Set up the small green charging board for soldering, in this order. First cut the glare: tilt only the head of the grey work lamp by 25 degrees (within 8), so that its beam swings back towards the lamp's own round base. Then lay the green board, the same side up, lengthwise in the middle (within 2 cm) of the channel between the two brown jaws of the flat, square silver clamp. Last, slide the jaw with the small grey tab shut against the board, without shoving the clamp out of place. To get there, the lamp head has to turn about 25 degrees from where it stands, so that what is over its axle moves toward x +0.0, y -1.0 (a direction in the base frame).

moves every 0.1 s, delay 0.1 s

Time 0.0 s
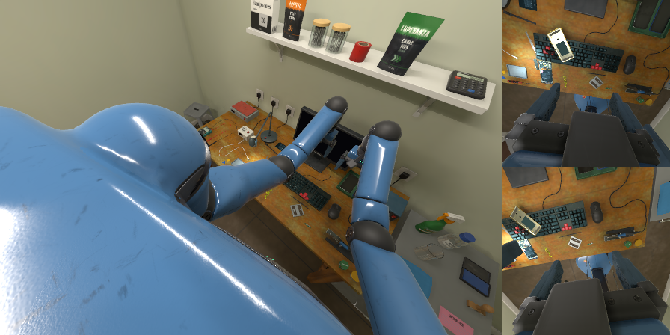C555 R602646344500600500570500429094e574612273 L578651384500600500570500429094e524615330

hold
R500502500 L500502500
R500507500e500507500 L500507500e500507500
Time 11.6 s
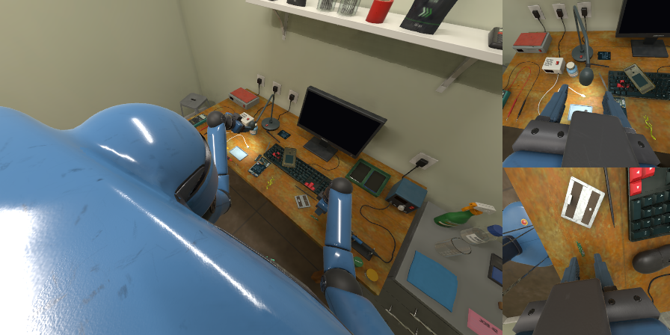C555 R583697324500600500571500571030e560640247 L491645422544563565568524431066e469646314

R496511496500490500500
R498506498500494500500
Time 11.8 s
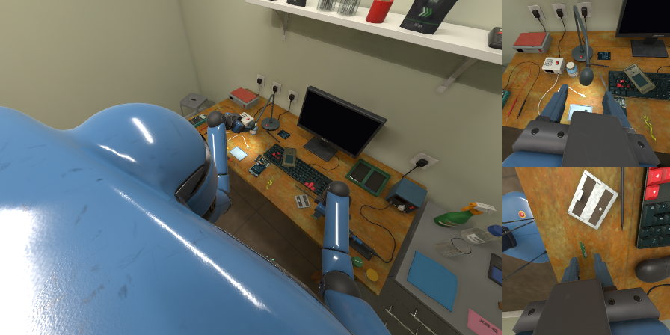C555 R582700323500600500566500575030e560640247 L491645422544563565568524431066e469646314

R499502499
hold
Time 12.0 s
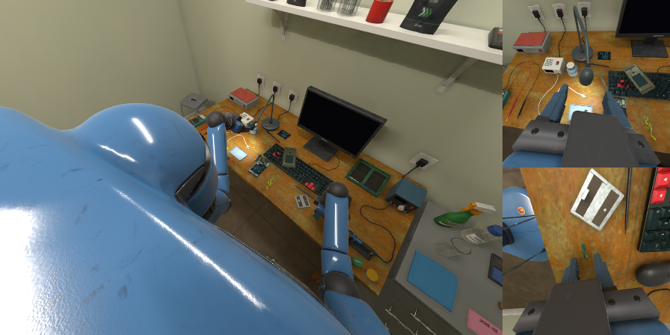C555 R582701323500600500563500578030e560641246 L491645422544563565568524431066e469646314

hold
R500503500
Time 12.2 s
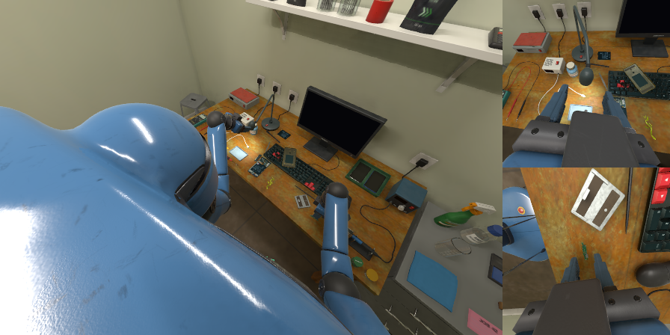C555 R582701323500600500563500578030e560641246 L491645422544563565568524431066e469646314

R499508500500500500492
R498515500
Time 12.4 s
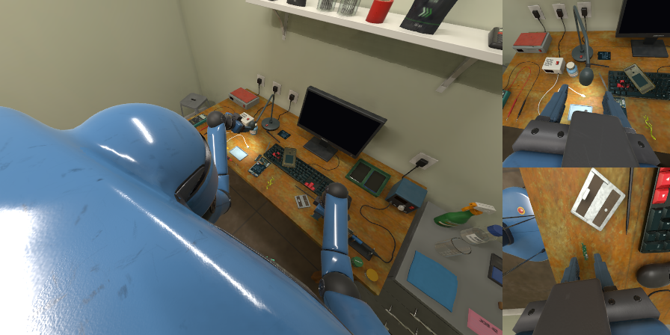C555 R582702323500600500563500578030e560641246 L491645422544563565568524431066e469646314

R497519500
R498518500
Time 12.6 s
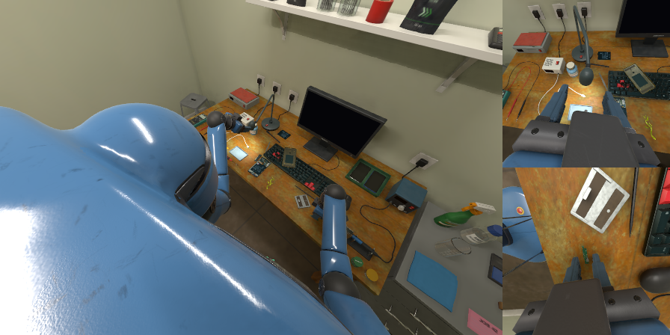C555 R581707323500600500563500578022e560641246 L491645422544563565568524431066e469646314

R499515500
R500511500
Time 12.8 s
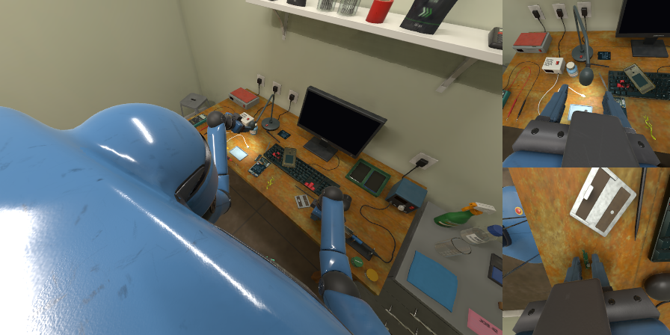C555 R581710323500600500563500578022e560641247 L491645422544563565568524431066e469646314

R500507500
R500503500
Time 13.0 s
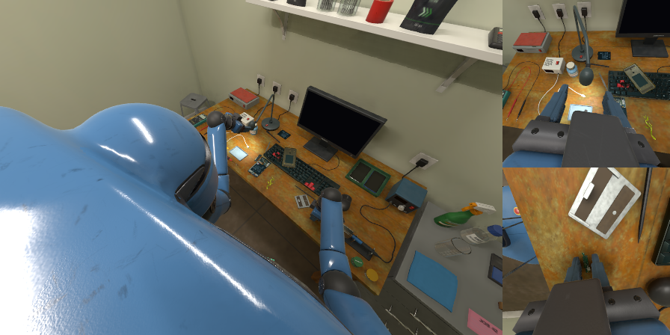C555 R581712323500600500563500578022e560640247 L491645422544563565568524431066e469646314

hold
hold
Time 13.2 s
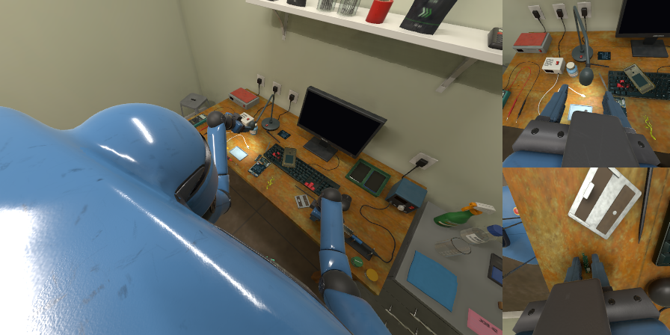C555 R581712323500600500563500578022e560640247 L491645422544563565568524431066e469646314

R500501500500500500486
hold
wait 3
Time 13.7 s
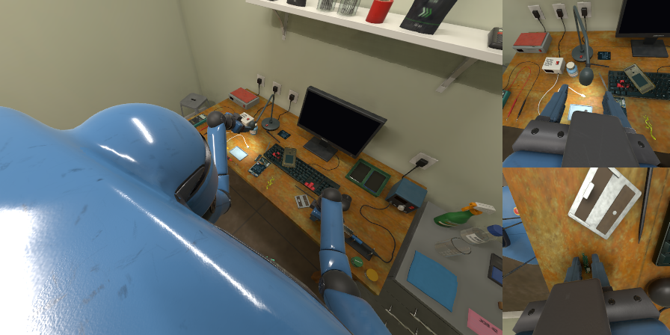C555 R581712323500600500563500578022e560640247 L491645422544563565568524431066e469646314

hold
hold
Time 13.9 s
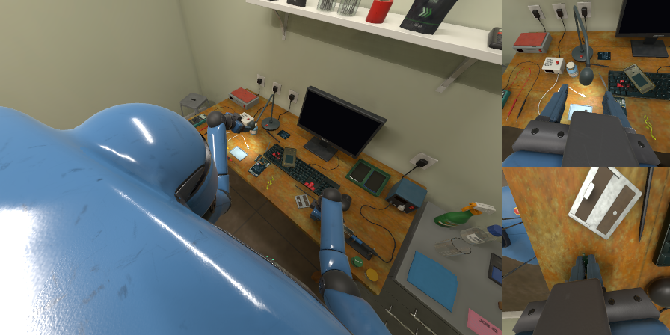C555 R581712323500600500563500578009e560640247 L491645422544563565568524431066e469646314

hold
R500496501500502500497 L500500500
R499489503500505500505
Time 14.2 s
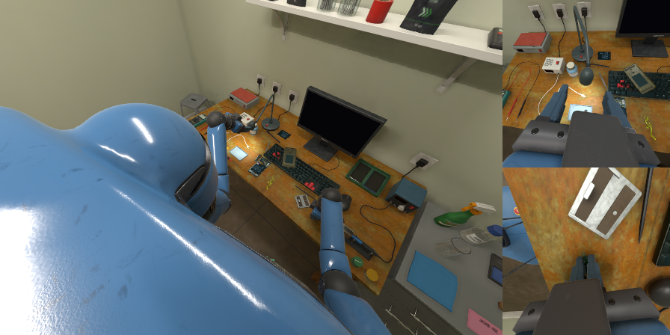C555 R581712323500600500563500577009e560640247 L491645422544563565568524431066e469646314

R495479509500508500500
R492473514500512500500
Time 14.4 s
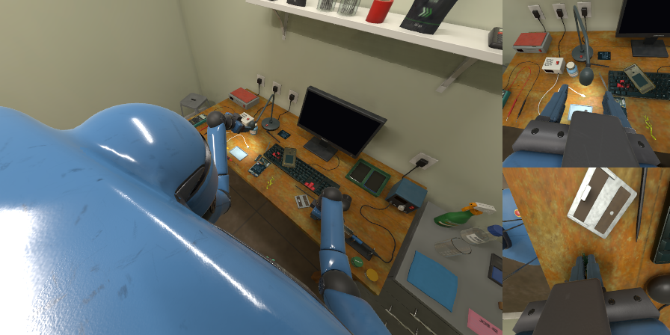C555 R580709324500600500567500574009e559640248 L491645422544563565568524431066e469646314

R491479516500515500500
R492488517500517500500
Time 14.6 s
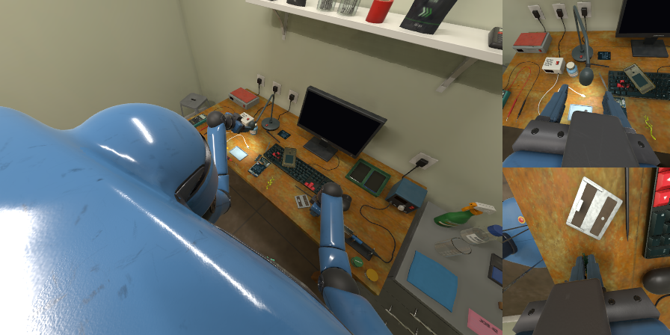C555 R579704327500600500572500569009e559639249 L491645422544563565568524431066e469646314

R492495518500518501500
R490499519500518501500
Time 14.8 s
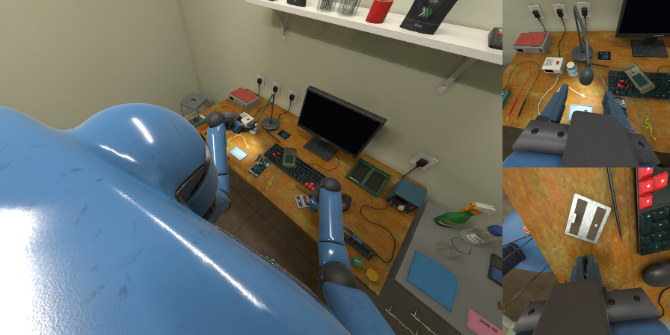C555 R577701330500600500580500559009e559637253 L491645422544563565568524431066e469646314

R490500520500518500500
R490499521500518500500
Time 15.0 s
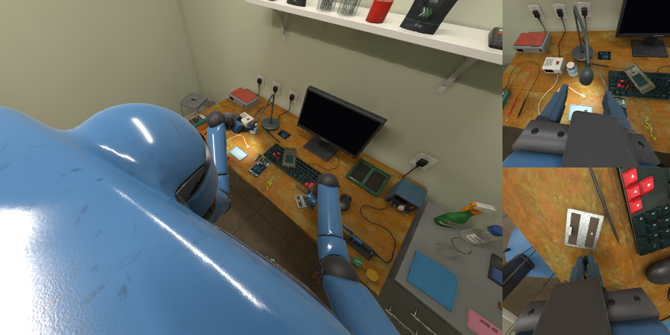C555 R575701335499600500588501547009e559634257 L491645422544563565568524431066e469646314

R490500519500517500500
R492500515501514500500
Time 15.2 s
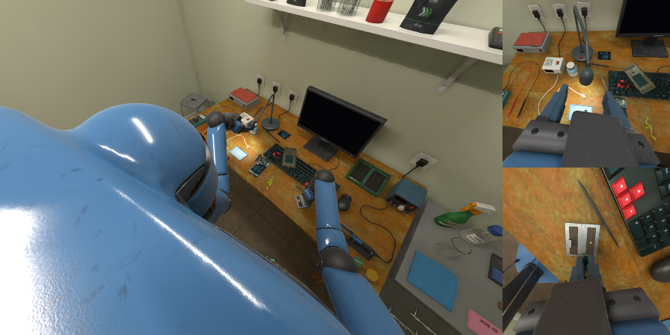C555 R573701339500600499594501535009e558630262 L491645422544563565568524431066e469646314

R495500510501509500500
R496500506500506500500
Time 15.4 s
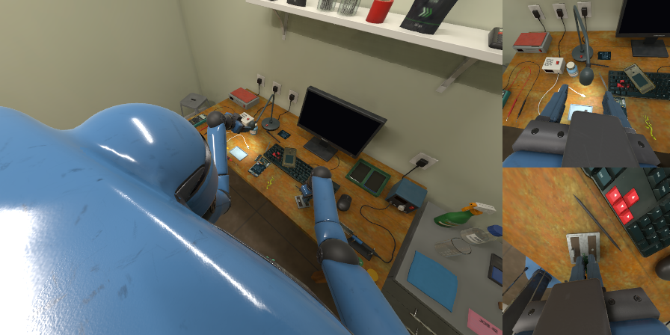C555 R571701343500600500597500522009e558625266 L491645422544563565568524431066e469646314

R498499503
hold
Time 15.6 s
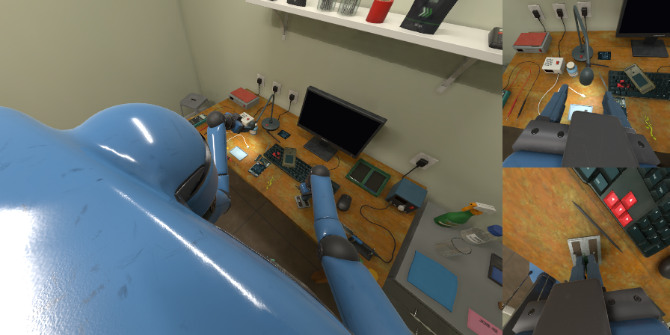C555 R570701344500600500598500519009e558624268 L491645422544563565568524431066e469646314

hold
R501504500
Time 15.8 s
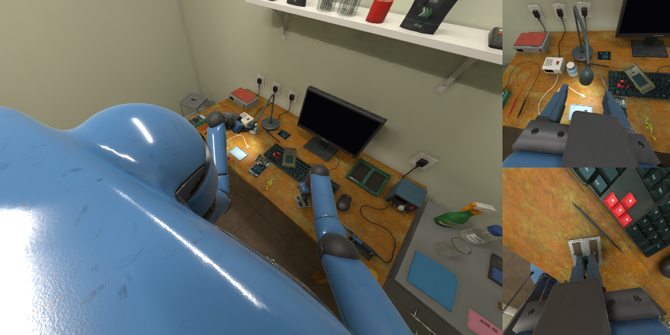C555 R570701345500600500598500519009e558624268 L491645422544563565568524431066e469646314

R501510499
R501514499
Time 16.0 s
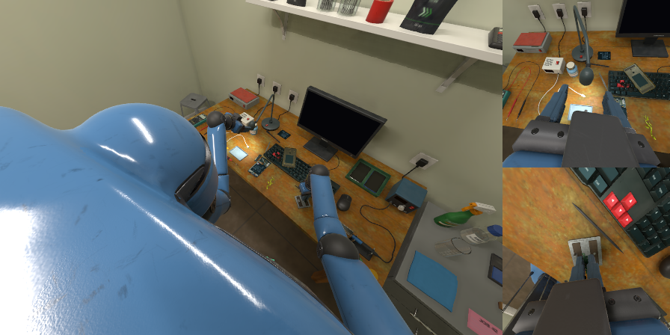C555 R570703345500600500598500519009e558623269 L491645422544563565568524431066e469646314

R501516501
R501513501
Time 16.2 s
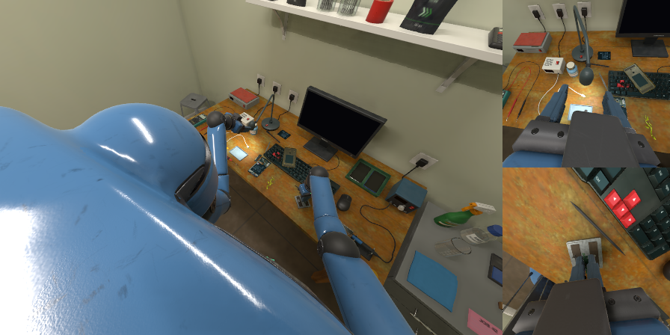C555 R570706344500600500598500519009e558620271 L491645422544563565568524431066e469646314

R500507500500500500515
R500503500500500500506
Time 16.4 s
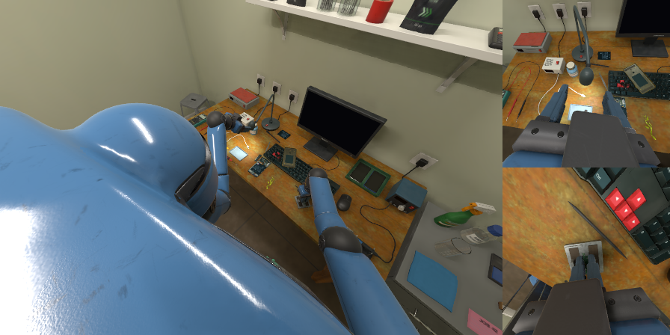C555 R570709345500600500598500519009e559619272 L491645422544563565568524431066e469646314

hold
hold
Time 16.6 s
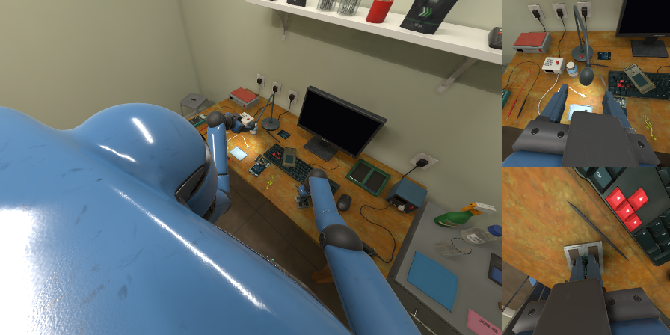C555 R570709345500600499598500519009e559618273 L491645422544563565568524431066e469646314

hold
hold
